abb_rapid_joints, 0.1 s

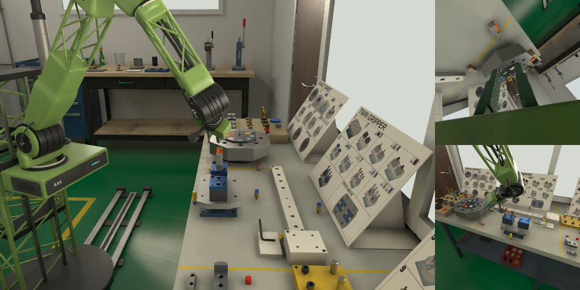R joints 3 34 110 48 66 68, 741 130 153, -21 69 -69, -93 7 35, 27. Torso joints 580. Camera 1154 -875 535, -35 87 -35, 93 37 0
MoveAbsJ [2.8,33.5,109.5,48.0,66.1,67.6], vmax, fine, tool0;
g_MoveTo 26.6;
Set_torso [579.9];

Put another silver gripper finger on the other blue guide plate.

MoveAbsJ [1.8,32.7,116.8,59.4,56.2,49.8], vmax, fine, tool0;
